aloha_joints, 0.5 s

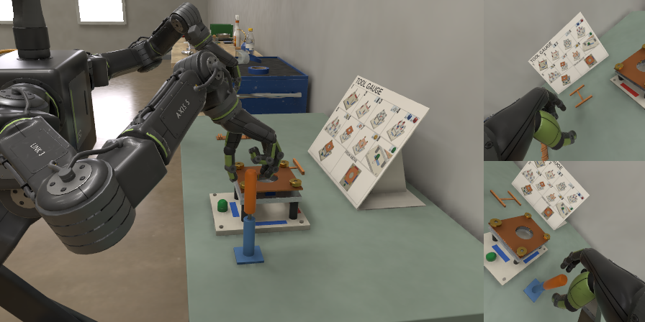R joints 79 62 -58 124 72 -85 43, 446 -218 193, 0 0 -100, 97 26 -1, 52, tips 15 14 124, 24 80 125, 6 81 125, -10 40 66, -21 39 60. L joints 90 61 -59 121 74 -97 55, 445 247 249, 0 0 -100, -100 0 0, 28, tips 15 -17 125, 15 -77 126, 6 -43 74, -10 -40 66, -21 -39 59. Torso joints 394. Base. Camera 318 -952 517, 14 92 -37, 99 -14 2
[1.571, 1.065, -1.034, 2.120, 1.291, -1.688, 0.955, 0.29, 0.015, -0.017, 0.125, 0.015, -0.077, 0.126, 0.006, -0.043, 0.074, -0.010, -0.040, 0.066, -0.021, -0.039, 0.059, 1.373, 1.075, -1.008, 2.164, 1.255, -1.487, 0.754, 0.54, 0.015, 0.014, 0.124, 0.024, 0.080, 0.125, 0.006, 0.081, 0.125, -0.010, 0.040, 0.066, -0.021, 0.039, 0.060, 0.394, 0.000, 0.000, 0.000]

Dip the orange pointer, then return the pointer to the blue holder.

[1.571, 1.065, -1.034, 2.120, 1.291, -1.689, 0.955, 0.29, 0.015, -0.017, 0.125, 0.015, -0.076, 0.125, 0.006, -0.043, 0.074, -0.010, -0.040, 0.066, -0.021, -0.039, 0.059, 1.350, 1.082, -1.017, 2.171, 1.234, -1.465, 0.757, 0.46, 0.015, 0.016, 0.124, 0.024, 0.077, 0.125, 0.007, 0.078, 0.125, -0.011, 0.040, 0.066, -0.021, 0.038, 0.059, 0.394, 0.000, 0.000, 0.000]
